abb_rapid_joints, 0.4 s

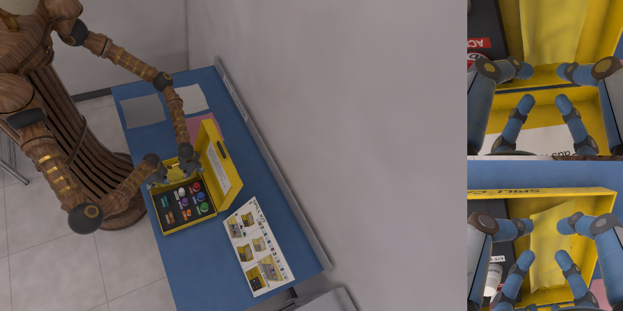R joints 53 82 -126 120 69 -58 1, 482 -193 927, -6 12 -99, 30 95 10, 50, tips 0 -35 179, 35 0 179, 0 35 179, -35 0 179. L joints 3 59 -85 73 52 -94 51, 666 -99 928, 6 18 -98, -95 31 0, 50, tips 0 35 179, 35 0 179, 0 -35 179, -35 0 179. Torso joints 514. Base. Camera 793 -830 2392, 6 50 -86, 99 7 11
T_ROB_R: MoveAbsJ [52.7,82.3,-126.1,120.3,68.5,-58.2,1.0], vmax, fine, tool0;
T_ROB_R: g_MoveTo 50.1;
T_ROB_R: Set_thumb [0.0,-34.8,179.0];
T_ROB_R: Set_index [35.1,0.0,178.9];
T_ROB_R: Set_middle [-0.3,34.9,178.9];
T_ROB_R: Set_ring [-35.3,-0.2,178.6];
T_ROB_L: MoveAbsJ [3.4,58.8,-84.9,73.0,51.5,-94.0,51.3], vmax, fine, tool0;
T_ROB_L: g_MoveTo 50.2;
T_ROB_L: Set_thumb [0.0,34.8,178.9];
T_ROB_L: Set_index [34.9,0.0,179.2];
T_ROB_L: Set_middle [0.3,-35.0,178.7];
T_ROB_L: Set_ring [-34.6,-0.2,179.0];
Set_torso [513.5];
Set_base [0.0,0.0,0.0];

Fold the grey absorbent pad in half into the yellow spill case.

T_ROB_R: MoveAbsJ [52.6,82.5,-125.9,120.6,68.9,-58.4,1.2], vmax, fine, tool0;
T_ROB_R: g_MoveTo 50.0;
T_ROB_R: Set_thumb [0.0,-34.9,179.0];
T_ROB_R: Set_index [35.2,0.0,179.0];
T_ROB_R: Set_middle [-0.3,35.3,179.0];
T_ROB_R: Set_ring [-35.8,-0.2,178.4];
T_ROB_L: MoveAbsJ [3.6,58.9,-84.8,73.4,51.6,-94.6,51.4], vmax, fine, tool0;
T_ROB_L: g_MoveTo 50.9;
T_ROB_L: Set_thumb [0.0,34.6,179.0];
T_ROB_L: Set_index [35.6,0.1,178.8];
T_ROB_L: Set_middle [0.3,-34.9,178.9];
T_ROB_L: Set_ring [-34.5,-0.2,179.1];
Set_base [-0.1,0.0,0.0];
